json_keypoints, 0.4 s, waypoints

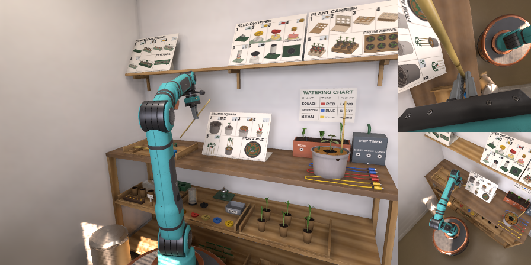R 484 90 276, 2 -17 -98, -100 -5 -1, 6. Base. Camera -769 -604 501, 86 46 -22, 47 -88 -5
{"arm": {"points": [482.1, 111.0, 393.9, 497.4, 90.9, 275.9, 471.0, 89.6, 275.6]}, "base": [0.0, 0.0, 0.000]}

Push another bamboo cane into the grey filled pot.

{"arm": {"points": [484.8, 17.9, 420.0, 499.4, -24.2, 308.1, 479.0, -25.7, 307.9]}}
